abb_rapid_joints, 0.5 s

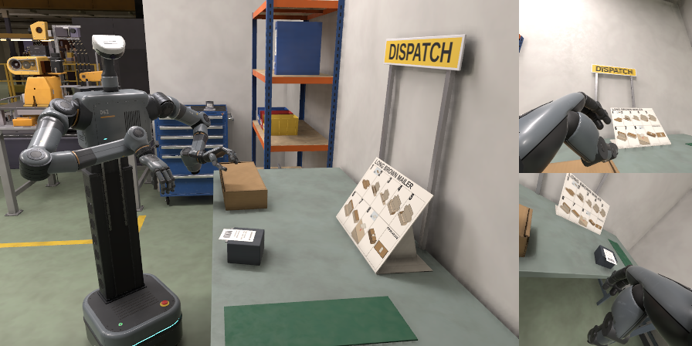R joints 51 45 -75 136 16 -91 86, 439 11 1013, 10 1 -99, 98 18 10, 71, tips 17 3 124, 28 90 124, 6 90 125, -16 90 121. L joints -27 66 -28 129 -66 -74 150, 446 326 1047, 90 6 -44, -29 -67 -69, 35, tips 17 -21 124, 26 -72 125, 6 -73 125, -15 -73 121. Torso joints 725. Base. Camera 1687 -613 1522, -70 64 -31, 67 74 1
T_ROB_R: MoveAbsJ [51.1,44.8,-75.5,136.4,16.1,-91.3,86.5], vmax, fine, tool0;
T_ROB_R: g_MoveTo 71.0;
T_ROB_R: Set_thumb [16.8,2.9,123.8];
T_ROB_R: Set_index [27.6,90.4,124.4];
T_ROB_R: Set_middle [5.6,90.5,125.0];
T_ROB_R: Set_ring [-16.5,90.2,121.1];
T_ROB_L: MoveAbsJ [-26.6,66.3,-28.3,129.5,-65.8,-73.6,150.4], vmax, fine, tool0;
T_ROB_L: g_MoveTo 35.2;
T_ROB_L: Set_thumb [16.6,-21.0,123.5];
T_ROB_L: Set_index [25.8,-72.4,125.1];
T_ROB_L: Set_middle [5.6,-73.0,124.8];
T_ROB_L: Set_ring [-14.9,-73.1,121.1];
Set_torso [724.6];
Set_base [0.0,0.0,0.0];

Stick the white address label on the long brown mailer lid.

T_ROB_R: MoveAbsJ [51.1,44.7,-75.5,136.5,16.0,-91.5,86.5], vmax, fine, tool0;
T_ROB_R: g_MoveTo 70.5;
T_ROB_R: Set_thumb [17.0,2.7,123.4];
T_ROB_R: Set_index [27.5,90.1,124.2];
T_ROB_R: Set_middle [5.6,90.7,125.0];
T_ROB_R: Set_ring [-16.0,90.0,121.1];
T_ROB_L: MoveAbsJ [-27.0,66.6,-28.1,129.5,-65.8,-73.6,150.7], vmax, fine, tool0;
T_ROB_L: g_MoveTo 35.0;
T_ROB_L: Set_thumb [16.5,-21.2,123.8];
T_ROB_L: Set_index [25.7,-72.7,125.1];
T_ROB_L: Set_middle [5.6,-73.2,124.9];
T_ROB_L: Set_ring [-15.3,-72.9,121.1];
Set_base [-11.2,1.5,-14.9];
